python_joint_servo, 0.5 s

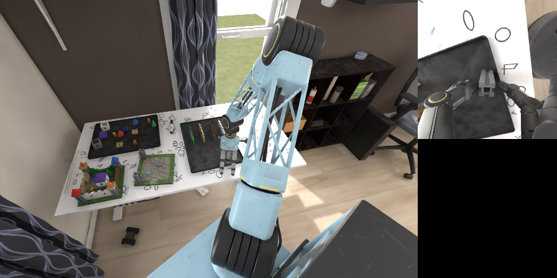R joints 59 44 22 119 -40 24 -141, 483 -364 56, 0 0 -100, -71 70 0, 43, tips 0 -35 176, 30 124 157, 0 32 178, -30 124 158. Torso joints 481. Base. Camera 3 153 923, 55 -43 -72, -62 -79 0
arm.servo_j([1.031, 0.772, 0.384, 2.076, -0.693, 0.416, -2.464])
arm.gripper.move(0.043)
arm.move_thumb(0.000, -0.035, 0.176)
arm.move_index(0.030, 0.124, 0.157)
arm.move_middle(0.000, 0.032, 0.178)
arm.move_ring(-0.030, 0.124, 0.158)
torso.move(0.481)
base.move(0.000, 0.000, 0.000)

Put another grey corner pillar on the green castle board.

arm.gripper.move(0.032)
arm.move_thumb(0.000, -0.030, 0.176)
arm.move_middle(0.000, 0.026, 0.177)
arm.move_ring(-0.030, 0.125, 0.157)
